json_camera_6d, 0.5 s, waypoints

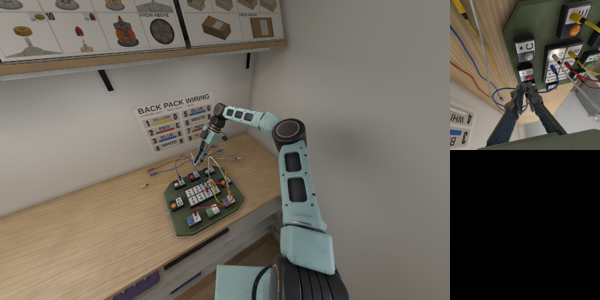R -141 57 778, -47 84 26, 59 52 -62, 11. Head 2 42. Camera 682, 0 -74 -67
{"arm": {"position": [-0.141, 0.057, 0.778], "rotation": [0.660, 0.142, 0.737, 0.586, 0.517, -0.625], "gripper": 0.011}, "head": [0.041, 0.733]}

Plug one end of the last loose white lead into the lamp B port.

{"arm": {"position": [-0.147, 0.084, 0.794], "rotation": [0.623, 0.125, 0.772, 0.636, 0.493, -0.593], "gripper": 0.000}, "head": [0.041, 0.731]}
